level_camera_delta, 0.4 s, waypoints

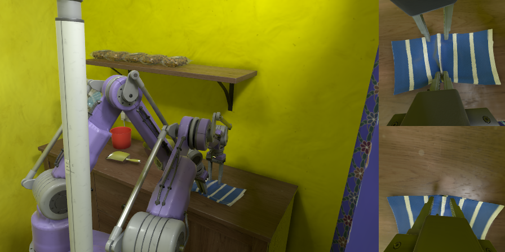R 132 693 1187, 0 100 0, 84 0 -54, 41. L 74 691 1090, 25 89 38, 84 0 -55, 8. Camera 1508, 1 34 94, 100 -2 0

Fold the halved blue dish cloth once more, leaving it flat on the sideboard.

R499503499500499500493 L501502501499500500499
